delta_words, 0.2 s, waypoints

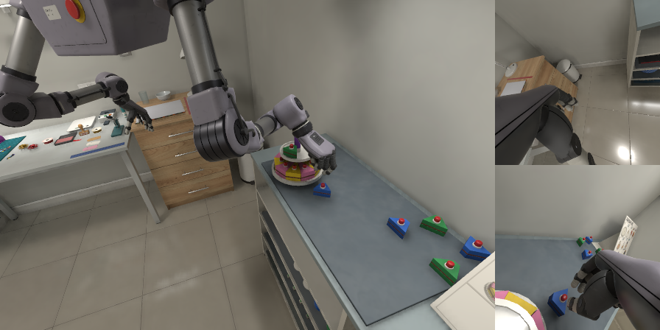R 190 488 621, 2 100 -1, 78 -2 -62, 16, tips 15 31 124, 22 63 126, 5 62 125, -11 40 66, -27 38 59. L -531 431 936, -19 94 -28, -48 -34 -81, 96, tips 15 12 123, 26 -105 124, 5 -106 125, -16 -106 122, -40 -102 103. Base. Camera 604, -6 58 81, 99 11 0

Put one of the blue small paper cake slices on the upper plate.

R right 8 down 19 near 9 cw 3 tipleft 1 close 1t500500500i500501500m500500500r500500499l500500500 L left 1 tipaway 0 B500500500
